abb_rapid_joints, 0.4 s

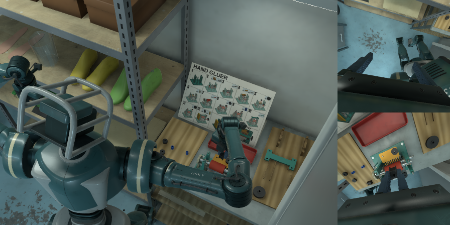R joints 55 112 -66 119 -82 76 -139, 265 -496 187, 1 1 -100, -53 -85 -1, 19. L joints 130 60 -75 128 -40 112 -118, 229 221 432, 0 0 -100, -34 -94 0, 110. Torso joints 384. Base. Camera -504 -402 1421, 61 10 -79, 14 -99 -2
T_ROB_R: MoveAbsJ [55.0,112.4,-65.9,119.3,-82.5,75.8,-139.4], vmax, fine, tool0;
T_ROB_R: g_MoveTo 18.7;
T_ROB_L: MoveAbsJ [130.1,60.2,-75.0,128.5,-39.8,112.3,-118.2], vmax, fine, tool0;
T_ROB_L: g_MoveTo 110.0;
Set_torso [383.8];
Set_base [0.0,0.0,0.0];

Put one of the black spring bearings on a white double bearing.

T_ROB_R: MoveAbsJ [55.5,118.6,-72.0,115.7,-80.4,71.5,-160.9], vmax, fine, tool0;
T_ROB_R: g_MoveTo 14.1;
